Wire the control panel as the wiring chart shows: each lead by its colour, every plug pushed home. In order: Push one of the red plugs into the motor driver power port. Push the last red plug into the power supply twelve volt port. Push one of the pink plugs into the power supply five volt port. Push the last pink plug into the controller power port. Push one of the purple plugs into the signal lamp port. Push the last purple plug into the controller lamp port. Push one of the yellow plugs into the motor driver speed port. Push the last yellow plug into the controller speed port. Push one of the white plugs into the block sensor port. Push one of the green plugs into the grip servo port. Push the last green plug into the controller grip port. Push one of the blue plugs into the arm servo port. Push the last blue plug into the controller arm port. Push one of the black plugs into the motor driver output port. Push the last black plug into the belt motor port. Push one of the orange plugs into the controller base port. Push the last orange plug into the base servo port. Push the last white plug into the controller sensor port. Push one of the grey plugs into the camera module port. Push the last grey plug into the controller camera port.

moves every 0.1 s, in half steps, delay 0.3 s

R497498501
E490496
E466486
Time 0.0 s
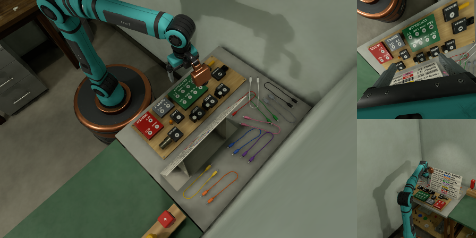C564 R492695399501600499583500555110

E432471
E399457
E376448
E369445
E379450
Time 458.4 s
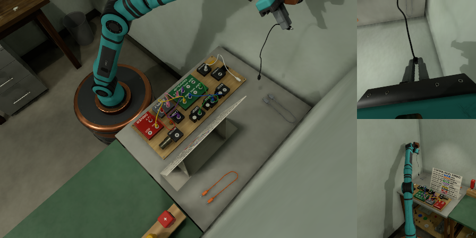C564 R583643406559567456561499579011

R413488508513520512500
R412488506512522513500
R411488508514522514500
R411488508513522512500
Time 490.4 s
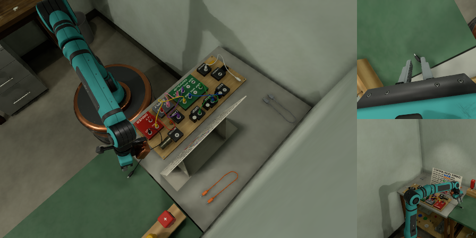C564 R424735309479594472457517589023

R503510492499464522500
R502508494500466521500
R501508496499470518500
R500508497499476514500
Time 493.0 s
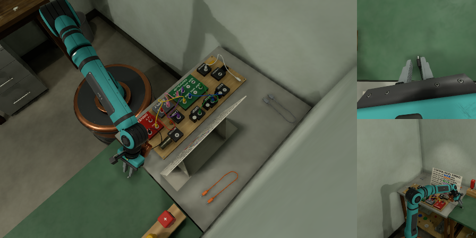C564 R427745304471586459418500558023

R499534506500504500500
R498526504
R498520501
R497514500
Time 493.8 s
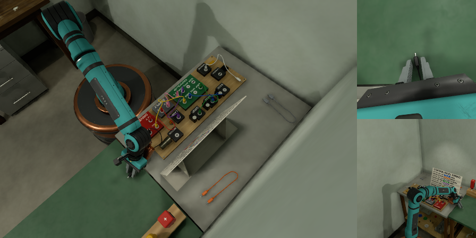C564 R427755305469586460420500560023

hold
hold
hold
hold
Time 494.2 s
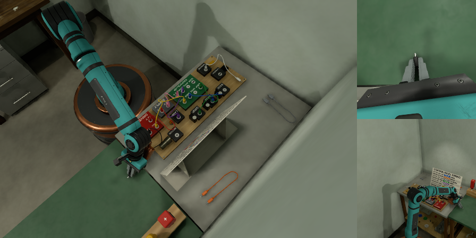C564 R427756305469586460420500560011

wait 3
R498496501
R498492501
R498488501
R498484501
R500480503
R500478503
R500476503503502498500
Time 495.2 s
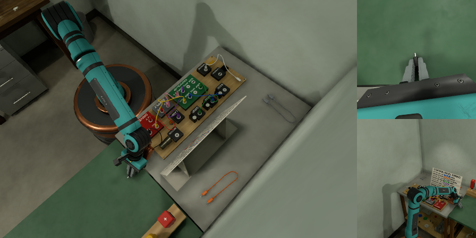C564 R427755305469586460420499560011

R500474503506502495500
R501474504511506492500
R503474508516508491500
R509476511522510486500
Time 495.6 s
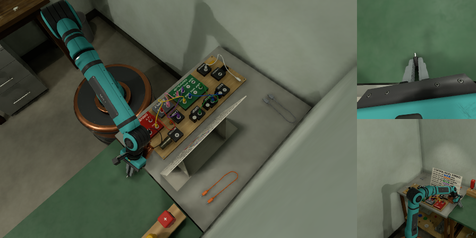C564 R427752305469586460420499560011

R512476516526512484500
R517474520529512481500
R521474524528512481500
R525474528527512479500
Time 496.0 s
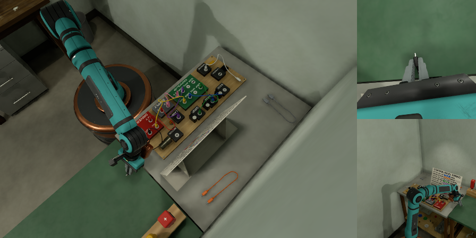C564 R427748306472590468422499563011

R528474531528512477500
R532472531527512477500
R532472530528510478500
R533472532528510477500
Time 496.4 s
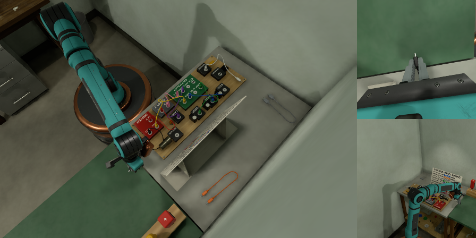C564 R431743310483598488428496569011

R533474532526508475500
R535476533526508475500
R535478532526508475500
R537482534527508473500
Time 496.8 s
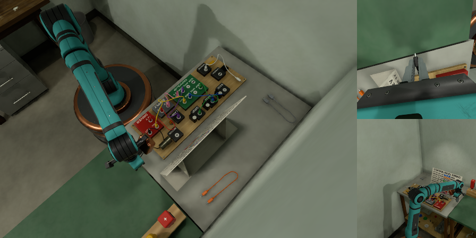C564 R436739315495600504431494572011

R537486533525508472500
R539488534523508470500
R539490534522508471500
R540490534522508471500
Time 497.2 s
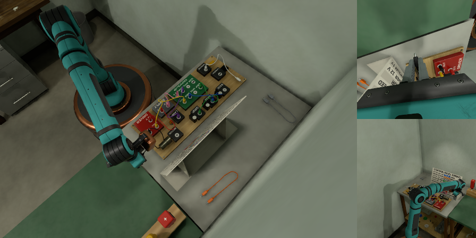C564 R443735320511597520434492575011

R540490533521508471500
R540488533523508469500
R541486535521508468500
R540488534519508469500
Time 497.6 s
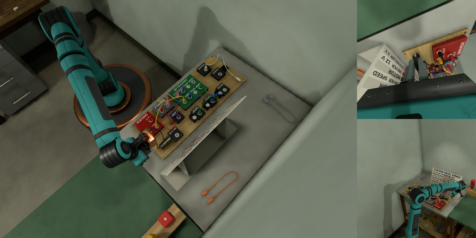C564 R451733327531589534437493577011

R540488533517506468500
R540488530517506468500
R540490530517508468500
R539492529515508469500
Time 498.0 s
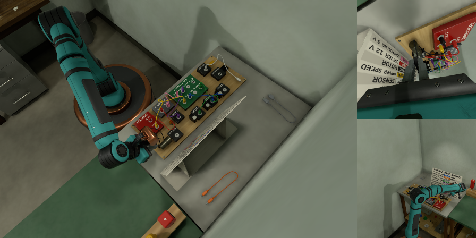C564 R458731333549576543439494579011

R536496529513508472500
R532500528511506478500
R531504526507504483500
R529506525
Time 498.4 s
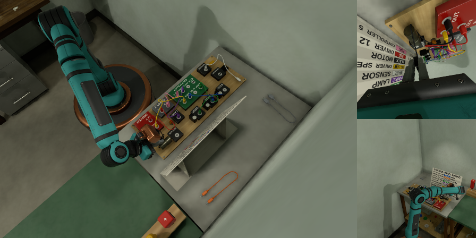C564 R465730337563562547442497581011

R529510524502500494500
R528512523
R526514522
R526514522
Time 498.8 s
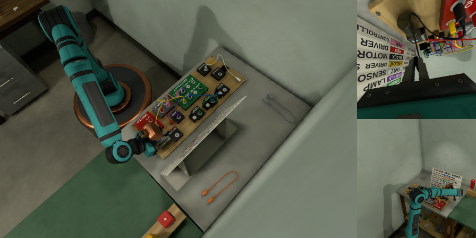C564 R471731342572550548444500583011

R524514521
R519516518
R516516516
R511514512
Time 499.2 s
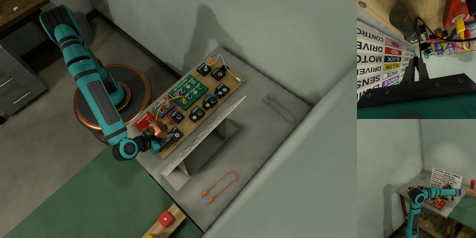C564 R476733346572549549444500583011

R506514509
R502512504
R501510503
R499506502
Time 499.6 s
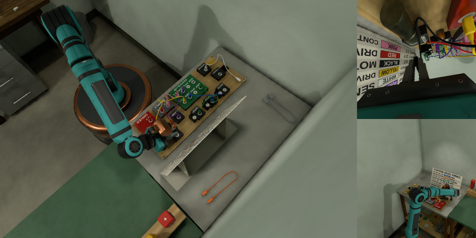C564 R480737349572549549444500583011

R499504502
hold
hold
hold
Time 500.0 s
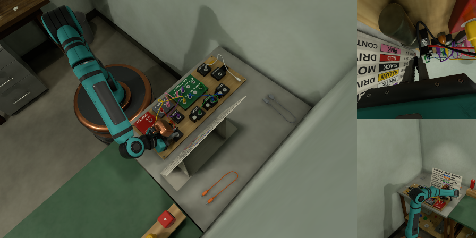C564 R481739350572549548444500583011

R499502502
R499508502
R497512501
R497512501
R499510502
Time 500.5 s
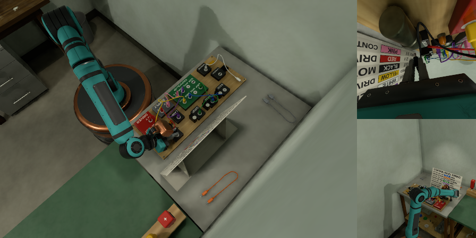C564 R481740350572549548444500583011

R499508502
R499506502
R499504502
R499504502
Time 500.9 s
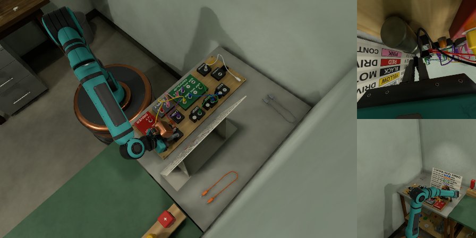C564 R480742350572549548444500583011

R499504502
R499502502502500501500
hold
hold
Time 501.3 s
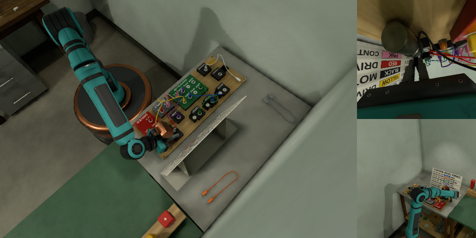C564 R480744350573549548444500583011

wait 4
R499502502
R499504502
R499506502
R499506502
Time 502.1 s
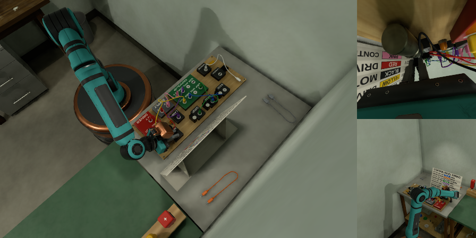C564 R480744349573549549444500583011

R499506502499500502500
R499508502
R499510502
R499510502
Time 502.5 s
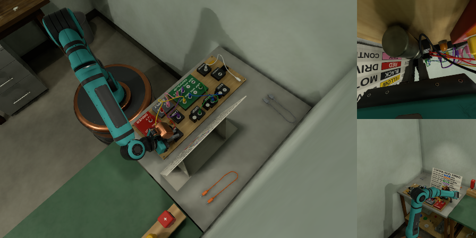C564 R480744349573548549444500583011

R499510502
R499508502
hold
R499506502
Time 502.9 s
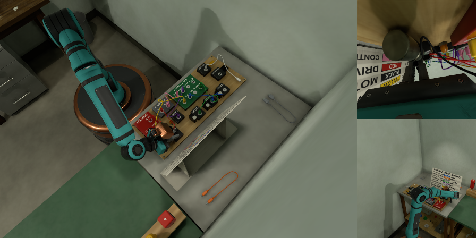C564 R480745349573548549444500583011

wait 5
R499504502
R499502502
R499500502
hold
R499498502
hold
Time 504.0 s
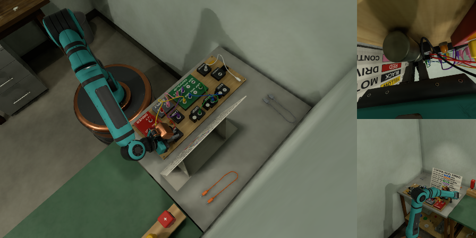C564 R480746349573548549444500583011

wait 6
R499496502
hold
hold
hold
hold
hold
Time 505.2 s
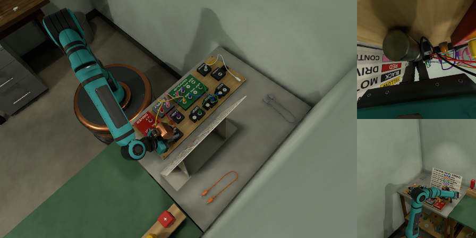C564 R480746350572549548444500583011

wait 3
R499498502500500500514
R499498502500500500510
hold
R499498502
hold
hold
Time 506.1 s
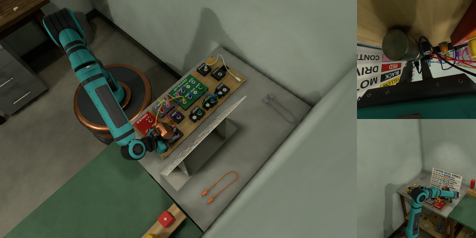C564 R480746350572549548444500583021

R497494501
R494488498
R491478496
R487472494
R484466492
R482464491
R482464491
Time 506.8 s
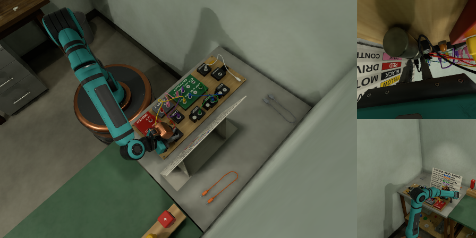C564 R480745349572549548444500583021

R484466492
R487472494
R491480496
hold
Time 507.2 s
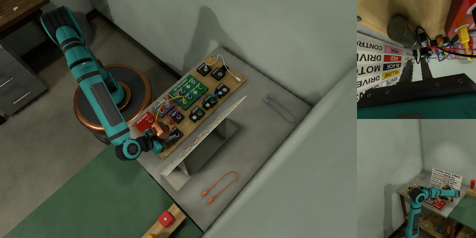C564 R477738347572549548444500583021

hold
hold
R496492499
R492488494
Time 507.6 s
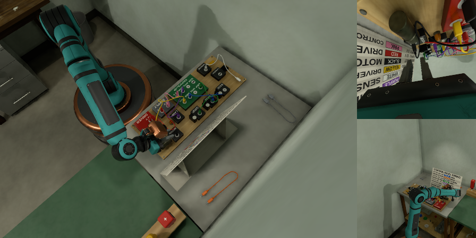C564 R475735346572549548444500583021

R483480489
R478474483500500500503
R468466476
R460462471499502502497
R453464462499504504500
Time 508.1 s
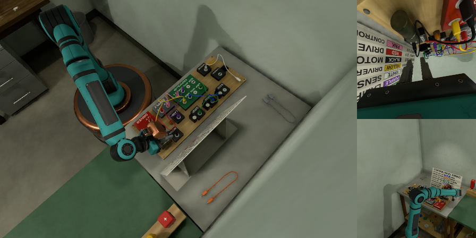C564 R474733345572549548444500583021

R450470455497506508500
R447482446498506511500
R443488440497508512500
R440496434496510514500
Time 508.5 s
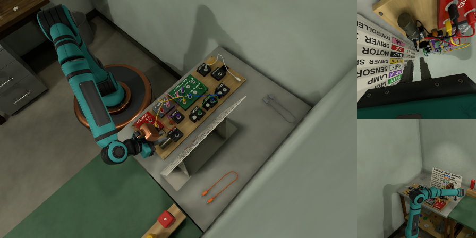C564 R467727340572550548445499584018

R440500429494510513497
R444506428495510513507
R450510429495512513500
R460516431497512514500
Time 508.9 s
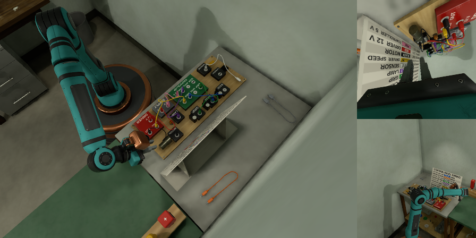C564 R458725330571555544449497586018

R469522430495512513500
R480528428495512515500
R487532428493512515500
R494534430494512513500
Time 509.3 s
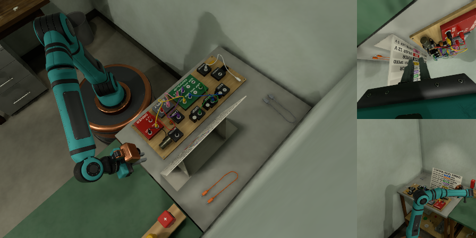C564 R448726317569562537455496589015

R499534435495512513500
R504532441495514513500
R511528448493514512500
R518524460494514511500
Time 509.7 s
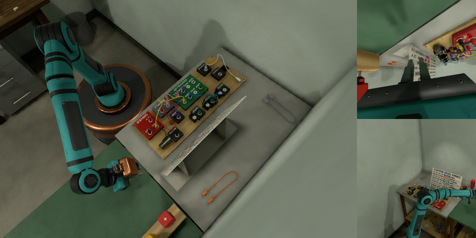C564 R444732302565570530463494593015

R524520466494512511500
R528518475495510509500
R532518480496510507500
R533516484497506505500
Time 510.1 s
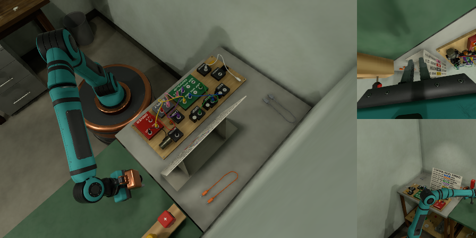C564 R445738292562575524471494595015

R532514485497504503500
R528512486498502501500
R523510491
R518506494
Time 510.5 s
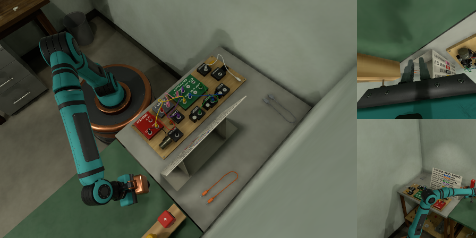C564 R451742287559579518478495597015

R511502496
R506500499
hold
hold
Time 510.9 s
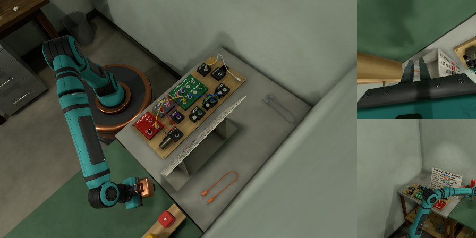C564 R456745285559579516478496598015

hold
R502498500
R508498502
R512500501502500500500
R514500501
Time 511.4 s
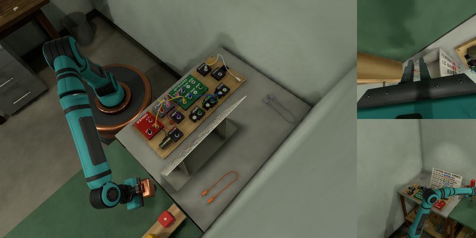C564 R456745284559579516478496598015

R513502499502498498500
R513502499502498498500
R513502499504500499500
R513502499
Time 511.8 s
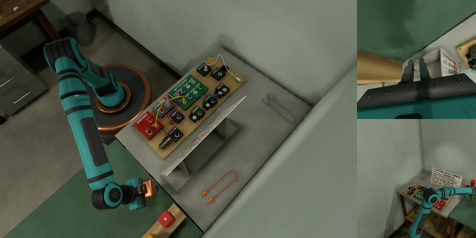C564 R459745284559579517478495597015

R512500501502500498500
R512500501502500498500
R514500501502500498500
R514502501502500498500
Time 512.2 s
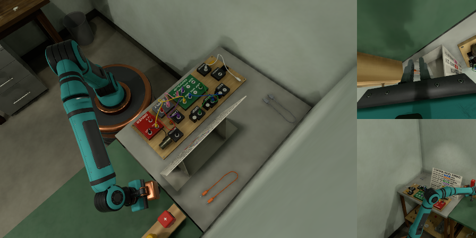C564 R461746283559578519478493597015

R514502501502500498500
R514502501504500499500
R514502501
R514502501502500498500
